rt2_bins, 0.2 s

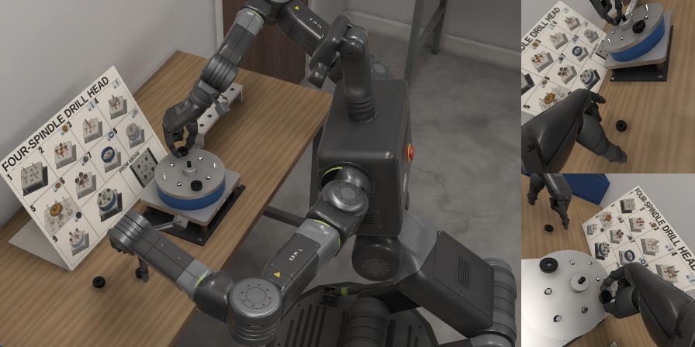R 473 15 132, 0 0 -100, 87 50 0, 6, tips 3 31 124, 26 60 125, 7 45 69, -10 42 62, -22 41 56. L 484 313 68, 0 0 -100, -53 85 0, 72, tips 15 12 123, 15 -106 124, 6 -44 74, -10 -40 66, -21 -39 60. Camera -45 1357 1391, 17 -71 -68, -97 -23 0

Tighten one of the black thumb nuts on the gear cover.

0 128 128 128 128 128 128 255 130 128 127 125 129 128 128 128 128 128 128 128 128 128 128 128 128 128 128 128 128 64 128 128 128 128 128 128 128 128 128 128 128 128 128 128 128
